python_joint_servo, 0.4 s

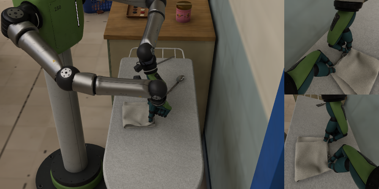R joints 71 14 -67 44 89 -88 -55, 622 -104 912, -24 -25 -94, 4 96 -27, 0, tips 12 40 125, 17 52 126, 6 45 62, -10 43 56, -22 42 51. L joints 84 19 -101 88 63 -63 91, 573 -26 917, -22 -25 -94, -96 -12 25, 0, tips 14 -41 126, 16 -54 126, 6 -46 63, -10 -43 56, -22 -42 51. Camera 1206 -1059 1924, -43 65 -62, 84 54 -1
right.servo_j([1.234, 0.244, -1.163, 0.776, 1.545, -1.532, -0.962])
right.gripper.move(0.000)
right.move_thumb(0.012, 0.040, 0.125)
right.move_index(0.017, 0.052, 0.126)
right.move_middle(0.006, 0.045, 0.062)
right.move_ring(-0.010, 0.043, 0.056)
right.move_little(-0.022, 0.042, 0.051)
left.servo_j([1.470, 0.327, -1.768, 1.533, 1.092, -1.098, 1.584])
left.gripper.move(0.000)
left.move_thumb(0.014, -0.041, 0.126)
left.move_index(0.016, -0.054, 0.126)
left.move_middle(0.006, -0.046, 0.063)
left.move_ring(-0.010, -0.043, 0.056)
left.move_little(-0.022, -0.042, 0.051)

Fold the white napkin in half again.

right.servo_j([1.241, 0.202, -1.167, 0.700, 1.534, -1.520, -0.997])
right.move_thumb(0.017, 0.060, 0.117)
right.move_index(0.021, 0.031, 0.117)
right.move_middle(0.006, 0.045, 0.063)
right.move_ring(-0.011, 0.042, 0.056)
right.move_little(-0.021, 0.041, 0.051)
left.servo_j([1.452, 0.336, -1.771, 1.499, 1.096, -1.073, 1.547])
left.move_thumb(0.017, -0.064, 0.117)
left.move_index(0.020, -0.031, 0.116)
left.move_middle(0.007, -0.046, 0.062)
left.move_ring(-0.010, -0.043, 0.057)
